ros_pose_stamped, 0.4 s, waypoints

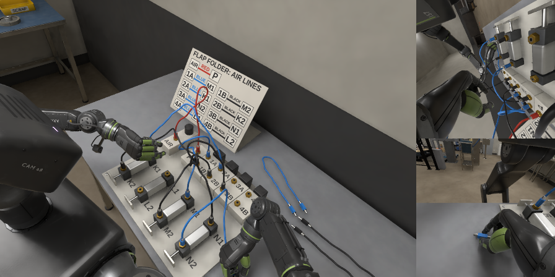R 281 -297 7, -29 -41 -87, -81 58 0, 0, tips 15 36 124, 16 58 125, 7 44 66, -10 40 59, -21 40 53. L 395 103 189, 81 -47 -34, 50 86 1, 11, tips 15 -28 124, 15 -66 125, 6 -43 74, -10 -40 66, -21 -39 60. Base. Camera 15 -342 826, 58 40 -71, 61 -79 6
right_pose: {position: {x: 0.2808, y: -0.2965, z: 0.0073}, orientation: {x: 0.442, y: -0.859, z: 0.118, w: 0.231}}
right_gripper: {position: 0.0000}
right_thumb: {thumb_x: 0.0148, thumb_y: 0.0359, thumb_z: 0.1240}
right_index: {index_x: 0.0159, index_y: 0.0577, index_z: 0.1252}
right_middle: {middle_x: 0.0068, middle_y: 0.0438, middle_z: 0.0659}
right_ring: {ring_x: -0.0098, ring_y: 0.0402, ring_z: 0.0586}
right_little: {little_x: -0.0210, little_y: 0.0395, little_z: 0.0529}
left_pose: {position: {x: 0.3953, y: 0.1027, z: 0.1888}, orientation: {x: 0.217, y: 0.791, z: -0.146, w: 0.554}}
left_gripper: {position: 0.0113}
left_thumb: {thumb_x: 0.0152, thumb_y: -0.0282, thumb_z: 0.1243}
left_index: {index_x: 0.0152, index_y: -0.0656, index_z: 0.1251}
left_middle: {middle_x: 0.0065, middle_y: -0.0434, middle_z: 0.0738}
left_ring: {ring_x: -0.0102, ring_y: -0.0399, ring_z: 0.0658}
left_little: {little_x: -0.0211, little_y: -0.0391, little_z: 0.0599}
base: {forward: 0.0000, left: 0.0000, turn_left: 0.000}

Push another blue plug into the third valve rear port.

right_pose: {position: {x: 0.2805, y: -0.2975, z: 0.0397}, orientation: {x: 0.442, y: -0.859, z: 0.118, w: 0.231}}
right_thumb: {thumb_x: 0.0189, thumb_y: 0.0677, thumb_z: 0.1091}
right_index: {index_x: 0.0220, index_y: 0.0274, index_z: 0.1095}
right_middle: {middle_x: 0.0068, middle_y: 0.0449, middle_z: 0.0628}
right_ring: {ring_x: -0.0098, ring_y: 0.0410, ring_z: 0.0565}
right_little: {little_x: -0.0208, little_y: 0.0403, little_z: 0.0519}
left_pose: {position: {x: 0.3955, y: 0.1029, z: 0.1887}, orientation: {x: 0.217, y: 0.791, z: -0.146, w: 0.554}}
left_gripper: {position: 0.0114}
left_thumb: {thumb_x: 0.0152, thumb_y: -0.0283, thumb_z: 0.1243}
left_index: {index_x: 0.0152, index_y: -0.0654, index_z: 0.1251}
left_middle: {middle_x: 0.0064, middle_y: -0.0437, middle_z: 0.0738}
left_ring: {ring_x: -0.0103, ring_y: -0.0398, ring_z: 0.0659}
left_little: {little_x: -0.0212, little_y: -0.0391, little_z: 0.0600}
